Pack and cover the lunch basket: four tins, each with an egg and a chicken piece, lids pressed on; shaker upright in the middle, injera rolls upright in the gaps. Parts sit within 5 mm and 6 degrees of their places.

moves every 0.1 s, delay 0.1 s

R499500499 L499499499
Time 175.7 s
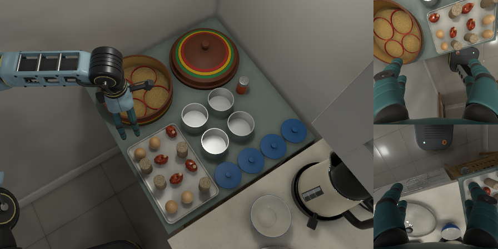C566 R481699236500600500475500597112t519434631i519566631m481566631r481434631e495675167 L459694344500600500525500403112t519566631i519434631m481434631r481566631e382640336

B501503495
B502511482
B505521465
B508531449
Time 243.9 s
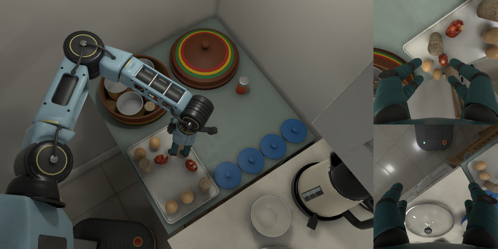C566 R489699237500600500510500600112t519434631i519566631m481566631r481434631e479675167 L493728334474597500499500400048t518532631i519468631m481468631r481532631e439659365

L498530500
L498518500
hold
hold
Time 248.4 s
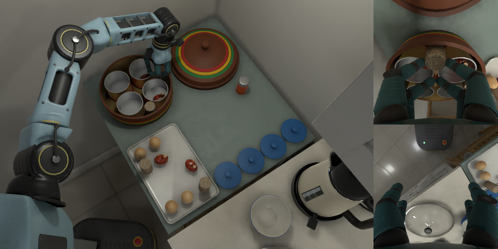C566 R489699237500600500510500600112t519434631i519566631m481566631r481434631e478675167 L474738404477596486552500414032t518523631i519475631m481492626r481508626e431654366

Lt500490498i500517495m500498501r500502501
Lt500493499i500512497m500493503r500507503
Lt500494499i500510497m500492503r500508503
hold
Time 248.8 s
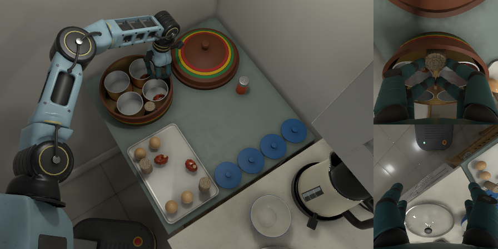C566 R489699236500600500510500600112t519434631i519566631m481566631r481434631e478675167 L474741404478597487551500414032t518524631i519475631m481491627r481509627e432655366

hold
Lt500497500i500505499m500501500r500500499
L499498499t500500501i500500501m500502499r500498499
Lt500502500i500498500m500500499r500500499
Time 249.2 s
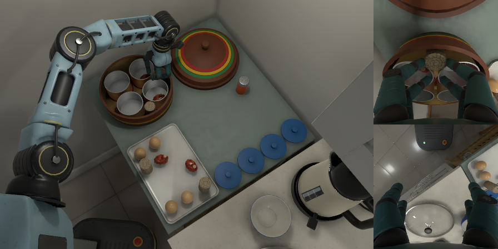C566 R489699237500600500510500600112t519434631i519566631m481566631r481434631e478675167 L474741404478597487551500414033t518524631i519475631m481485629r481515629e432655366

L499497499t500504499i500496500m500497500r500503500
L499493498t500506499i500494499m500489501r500511501
L500487496t500504500i500496500m500488502r500512502
L504478486500503500500t500501500i500500499m500490502r500510502
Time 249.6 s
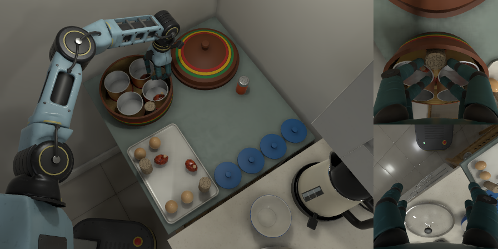C566 R489699237500600500510500600112t519434631i519566631m481566631r481434631e478675167 L474740404478597487551500414042t518529631i519471631m481482629r481518629e432655366

L509472474500507499500i500502500m500494502r500506502e484488500
L517474456499520496500m500496501r500504501
L523482441498533494500
L526492432496545492500
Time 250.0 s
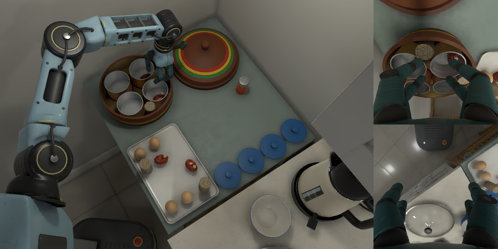C566 R489699237500600500510500600112t519434631i519566631m481566631r481434631e478675167 L477732397478597489544500410043t518530631i519471631m481472631r481528631e427651366

L527499430495551492500
L527503432493555492500
L526505435492556493500
L525505437490556494500
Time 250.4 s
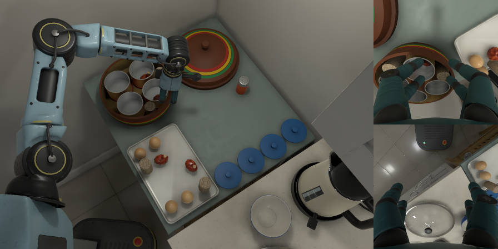C566 R489699236500600500510500600112t519434631i519566631m481566631r481434631e478675167 L485731378482598495498495400043t518530631i519471631m481471631r481529631e425648366

L524505438490555495500
L524506438489555496500
L525506436489554498500
L527506433489553500500
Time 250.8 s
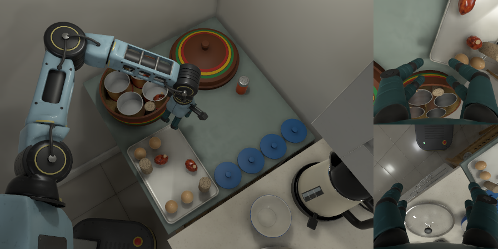C566 R489699237500600500510500600112t519434631i519566631m481566631r481434631e478675167 L493733357486599496438488423042t518530631i519471631m481471631r481529631e430653366

L528506432490550501500
L526505438492541502500
L521504449494530501500
L512502467497517501500
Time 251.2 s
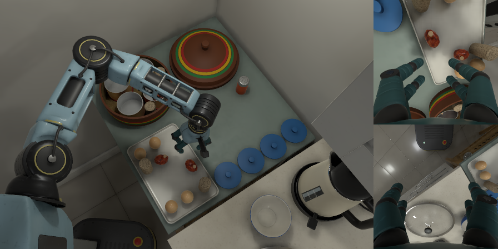C566 R489699237500600500510500600112t519434631i519566631m481566631r481434631e478675167 L502735335482598494405481475042t518530631i519471631m481471631r481529631e444663364

L505500483
hold
hold
hold
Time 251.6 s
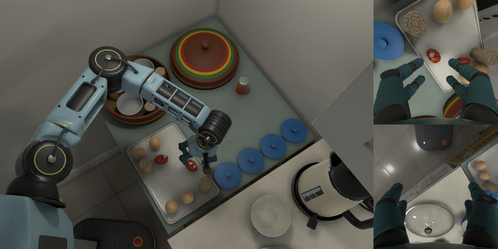C566 R489699236500600500510500600112t519434631i519566631m481566631r481434631e479675167 L507736324479598494402479496042t518530631i519471631m481471631r481529631e451668361

hold
L499500499t500489500i500510500m500505500r500490500
L499504499
L498517500t500495500i500505500m500505500r500495500
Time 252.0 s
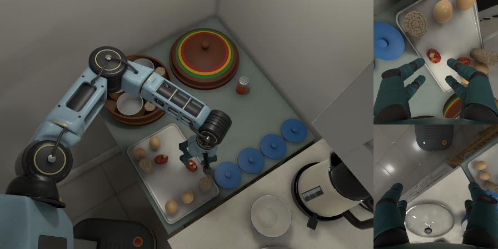C566 R489699237500600500510500600112t519434631i519566631m481566631r481434631e478675167 L507736324479598494402479495038t518527631i519473631m481472631r481527631e451668361

L498531500t500497500i500504500m500505500r500497500e505506497
L497534501i500502500m500505500r500498500
L497528502i500503499m500502499
L496516502t500494498i500509497m500508497r500491497
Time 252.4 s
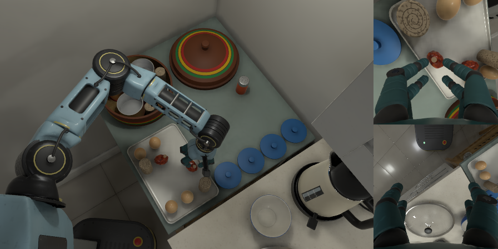C566 R489699237500600500510500600112t519434631i519566631m481566631r481434631e479675167 L507745324479598494402479495023t518519631i519480631m481479631r481520631e452669360

Lt501500500i500501500m500502500r500499500
Lt500501500i500498501r500501501
Lt500503501
hold
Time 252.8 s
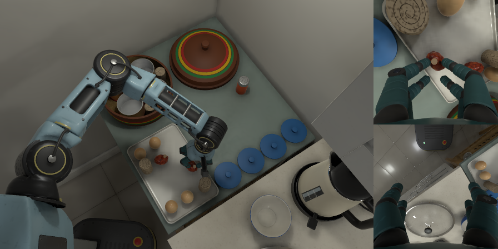C566 R489699237500600500510500600112t519434631i519566631m481566631r481434631e479675167 L506748325479598494402479495019t519518631i519482631m481481631r481517631e452670360

hold
L500500500t500495500i500505500m500504500r500495500
Li500505500
Lt500495500i500505500m500504500r500494500
L499500499t500495500i500505500m500504500r500494500
